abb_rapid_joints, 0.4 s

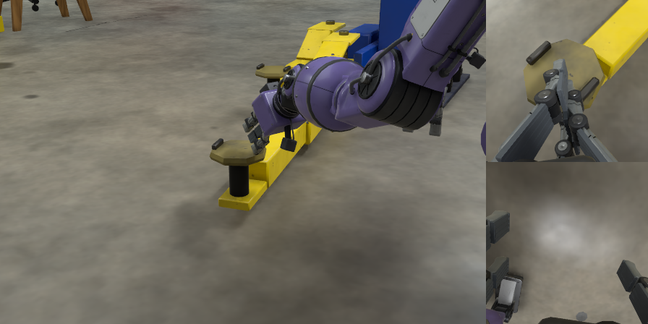R joints 27 56 -12 129 40 -88 44, 412 -262 275, 0 0 -100, 0 -100 0, 128. L joints 73 14 -36 67 -2 -35 31, 771 -135 231, 68 -36 -64, -47 -88 0, 0. Torso joints 5. Camera 158 979 681, 46 -80 -37, -87 -49 -2
T_ROB_R: MoveAbsJ [27.2,56.1,-12.0,128.7,39.6,-88.3,44.5], vmax, fine, tool0;
T_ROB_R: g_MoveTo 127.9;
T_ROB_L: MoveAbsJ [73.3,14.3,-35.7,66.7,-2.2,-35.5,31.2], vmax, fine, tool0;
T_ROB_L: g_MoveTo 0.0;
Set_torso [5.0];

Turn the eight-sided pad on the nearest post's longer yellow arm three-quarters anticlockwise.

T_ROB_R: MoveAbsJ [27.2,56.1,-12.0,128.6,39.6,-88.3,44.4], vmax, fine, tool0;
T_ROB_L: MoveAbsJ [74.0,6.6,-32.0,61.9,-13.8,-37.8,37.7], vmax, fine, tool0;
